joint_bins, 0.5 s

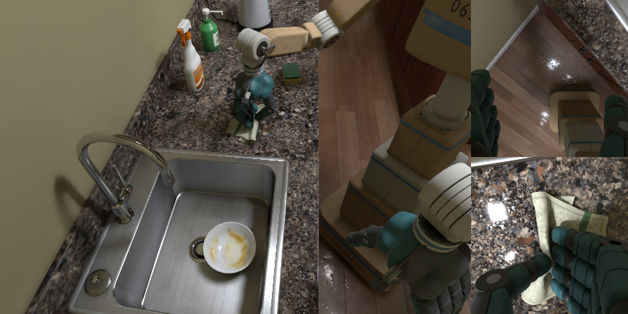R joints 21 29 90 -150 110 -120, 507 -382 916, 1 0 -100, 60 -80 0, 0, tips 0 -11 176, 43 14 182, 14 14 182, -14 14 182, -43 14 182. L joints 53 15 64 18 -115 99, 652 242 1037, 0 0 -100, 0 -100 0, 156, tips 0 97 180, 43 -93 183, 14 -93 183, -14 -93 183, -43 -93 183. Torso joints 629. Camera 974 258 1650, -32 -56 -77, -81 58 -8

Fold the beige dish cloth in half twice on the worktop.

123 117 138 118 134 131 0 128 128 128 128 128 128 128 128 128 128 128 128 128 128 128 128 128 128 128 128 128 255 128 128 128 128 128 128 128 128 128 128 128 128 128 128 128 128
